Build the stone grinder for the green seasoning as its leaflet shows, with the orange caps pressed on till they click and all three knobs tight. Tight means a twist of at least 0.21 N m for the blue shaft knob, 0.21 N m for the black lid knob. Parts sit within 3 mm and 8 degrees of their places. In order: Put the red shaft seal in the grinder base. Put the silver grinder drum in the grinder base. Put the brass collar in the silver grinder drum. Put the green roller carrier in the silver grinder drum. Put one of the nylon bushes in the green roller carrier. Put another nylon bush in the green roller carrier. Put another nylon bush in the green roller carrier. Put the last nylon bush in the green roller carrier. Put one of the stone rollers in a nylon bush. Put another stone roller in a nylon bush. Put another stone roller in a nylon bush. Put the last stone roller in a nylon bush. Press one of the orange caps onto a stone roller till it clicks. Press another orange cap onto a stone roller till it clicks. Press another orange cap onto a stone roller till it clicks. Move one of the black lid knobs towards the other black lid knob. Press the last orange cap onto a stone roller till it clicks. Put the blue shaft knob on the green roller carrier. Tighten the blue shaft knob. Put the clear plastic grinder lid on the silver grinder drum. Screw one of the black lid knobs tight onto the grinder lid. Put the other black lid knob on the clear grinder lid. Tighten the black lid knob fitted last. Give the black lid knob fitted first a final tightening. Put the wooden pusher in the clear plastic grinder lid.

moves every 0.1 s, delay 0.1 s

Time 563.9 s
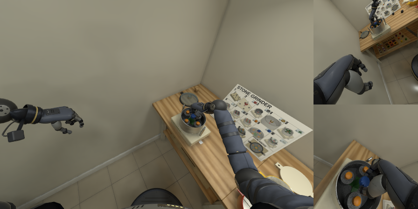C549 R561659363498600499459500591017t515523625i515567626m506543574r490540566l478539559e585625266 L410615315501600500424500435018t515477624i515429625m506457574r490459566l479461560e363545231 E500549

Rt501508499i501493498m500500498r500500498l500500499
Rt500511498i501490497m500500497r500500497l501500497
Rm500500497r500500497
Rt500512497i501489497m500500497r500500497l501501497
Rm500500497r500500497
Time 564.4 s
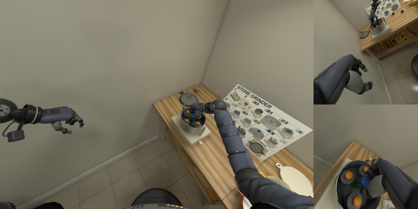C549 R561659363498600499459500591015t515525624i515566626m506544571r490540563l479539557e584625266 L410615314501600500424500435018t515477624i515429625m506457574r490459566l479461560e363545231 E500549

Rm500500497r500500497l500500498
Rm500500497r500500497l500500498
Ri502488497m500500497l500500498
Rt501512498m500500497r500501497l500501498
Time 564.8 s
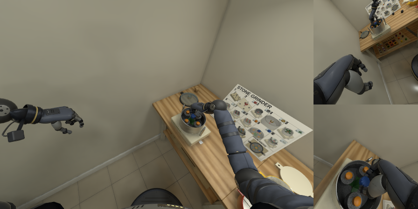C549 R561659363498600499459500591015t515525624i515566626m506544568r490540560l479540554e585625266 L410615314501600500424500435018t515477624i515429625m506457574r490459566l479461560e363545231 E500549

Rm500500497l500501498
Rt501513497
Ri502487496m500501498r500501499l500501499
hold
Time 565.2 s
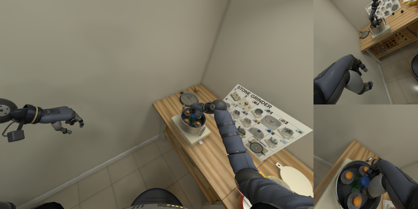C549 R561659363498600499459500591015t515525625i515566626m506544564r490541557l478541551e585625266 L410615315501600500424500435018t515477624i515429625m506457574r490459566l479461560e363545231 E500549

Rt501513497r500501499
Rt501514497r499501499
hold
Ri501486496
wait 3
R501500500500502500500
R501500500500507500500
R501500500500510500500
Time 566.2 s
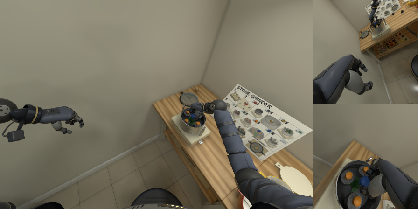C549 R561659363498600499460500592015t515525625i515566625m506545563r490542556l478542551e584625266 L410615314501600500424500435018t515477624i515429625m506457574r490459566l479461560e363545231 E500549

R500500500500511500500
R500500500500511500500
R501500500500511500500
R501500500500511500500t506514496i502487496r500501500
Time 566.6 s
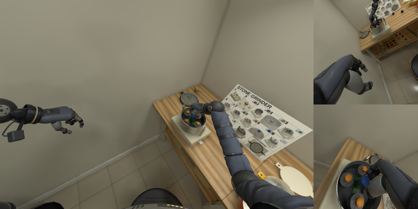C549 R560659363498600499476500597015t512525624i515566625m506545563r490542556l478542551e580627264 L410615315501600500424500435018t515477624i515429625m506457574r490459566l479461560e363545231 E500549

R500500500500511499500
R499500499500511499500
R499500499500511500500
R500500499500511500500t508514497
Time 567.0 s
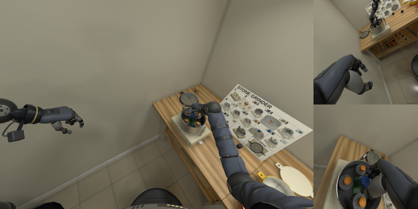C549 R560659363498600500492500600015t511525624i516566625m506545563r490543556l478542551e576629263 L410615314501600500424500435018t515477624i515429625m506457574r490459566l479461560e363545230 E500549

R500500500500511500500
R500500500500510500500t510514497
R501500500500507500500
R502500500500505499500
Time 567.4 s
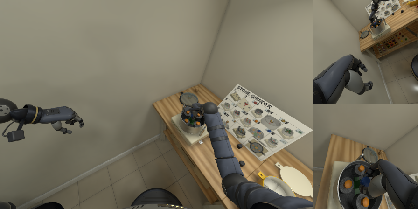C549 R560659364498600500506500600013t516527624i516565625m506545563r490543556l478542551e573630263 L410615314501600500424500435018t515477624i515429625m506457574r490459566l479461560e363545230 E500549

R501500500500504499500t502512497i501488497
R501500500500504500500
R501500500500504500500
R501500500500503500500t498509498i501488497
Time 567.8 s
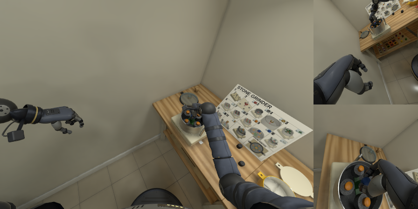C549 R559659364498600500512500599011t519529624i516564625m506545563r490543556l478542551e571630263 L410615314501600500424500435018t515477624i515429625m506457574r490459566l479461560e363545230 E500549

R502500499500503500500
R501500500500504500500
R501500500499506499500
R501500500499508499500
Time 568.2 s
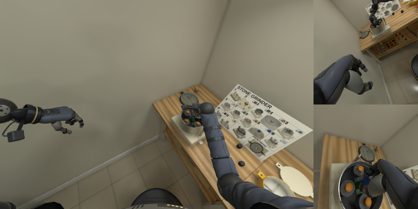C549 R559659364498600500519500598010t518529624i515563625m506545563r490543556l478542551e568630264 L410615314501600500424500435018t515477624i515429625m506457574r490459566l479461560e363545230 E500549

R501500500500510500500
R501500500500511500500
R502500500500511500500
R501500500500511500500
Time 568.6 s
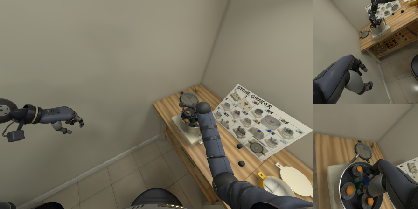C549 R559659364498600500531500595009t517529624i515563625m506545563r490543556l478542551e565631264 L410615314501600500424500435018t515477624i515429625m506457574r490459566l479461560e363545230 E500549

R501500500500511499500
R501500500500511499500
R502500499500510500500
R501500499499508500500t499508498i502488496
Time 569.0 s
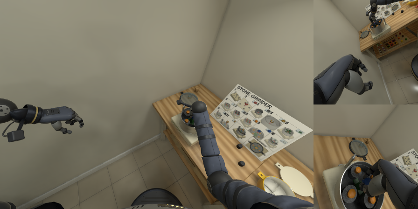C549 R558659365498600501546500589006t518532623i516561625m506545563r490543556l478542551e560630265 L410615314501600500424500435018t515477624i515429625m506457574r490459566l479461560e363545230 E500549

hold
hold
hold
R502499498500507500500
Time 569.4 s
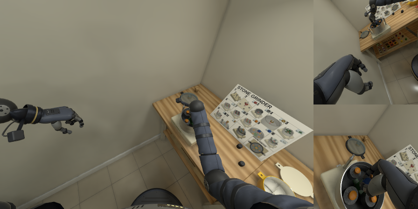C549 R558659365498600500552500585004t518533623i516560625m506545563r490543556l478542551e557630266 L410615314501600500424500435018t515477624i515429625m506457574r490459566l479461560e363545230 E500549

R501499500500519500500t498507498
R500500501500527500500i501490497
R500500501500530499500
R500499499500500500500t499507498i501491497
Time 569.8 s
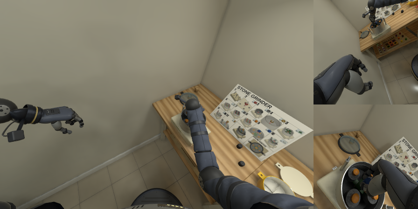C549 R558659366498600501571500571001t517535623i516558624m506545563r490543556l478542551e551628269 L410615314501600500424500435018t515477624i515429625m506457574r490459566l479461560e363545230 E500549

hold
Rt500504499i501494498
hold
hold
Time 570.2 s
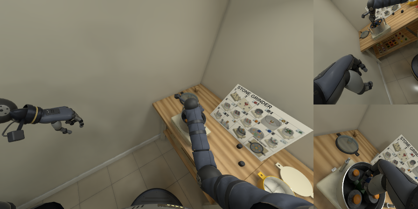C549 R558659366498600502571500570000t517540622i517554623m506545563r490543556l478542551e550628269 L410615314501600500424500435018t515477624i515429625m506457574r490459566l479461560e363545230 E500549

R500499499500500500500
Rt499501499i500498499m500500501r500500501l500500501
Rt499492502i499508502m500500502r500499502l501498503
Rt498483503i498518503m500499507r500499505l501499505
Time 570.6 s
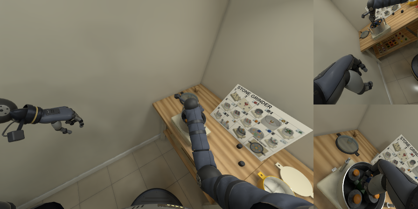C549 R558659366498600502571500570000t517540622i517552623m506545563r490543556l478542551e551628269 L410615314501600500424500435018t515477624i515429625m506457574r490459566l479461560e363545230 E500549

Rt498482502i498520502m500499510r500498507l500499504
Rt499488501i498517501l500499503
Ri499506500m500500505r500499504l500500502
Ri500501500l500500502
